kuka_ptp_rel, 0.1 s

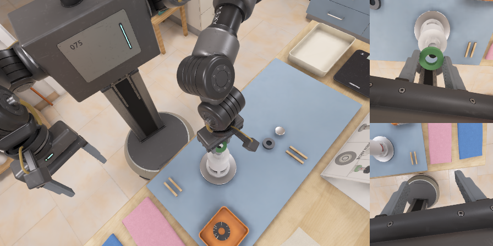R joints 144 30 -114 115 -69 30 -20, 486 -198 402, 25 7 -96, 26 -97 0, 80. L joints 119 10 -118 87 -69 30 -14, 562 111 246, 0 0 -100, 0 -100 0, 40. Torso joints 802. Base. Camera 736 -43 840, -44 17 -88, 57 81 -12

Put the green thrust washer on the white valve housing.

L: PTP_REL {A1 -0.22, A2 -0.02, A3 0.06, A4 0.15, A5 0.08, A6 -0.27, A7 0.20}
L: GRIP(35.5)
